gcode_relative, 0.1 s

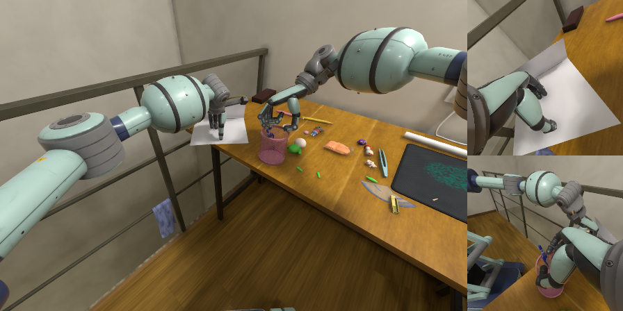R 572 -144 850, -50 12 -86, 25 97 -1, 16, tips 17 25 106, 17 69 107, 6 43 74, -10 41 66. L 742 22 755, 1 1 -100, -99 -13 -1, 60, tips 15 -9 124, 21 -84 125, 4 -85 125, -12 -85 122. Camera 132 -4 1124, 78 -3 -63, -4 -100 0

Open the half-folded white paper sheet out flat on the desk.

T1 G91 G1 X1.1 Y-0.5 Z6.9
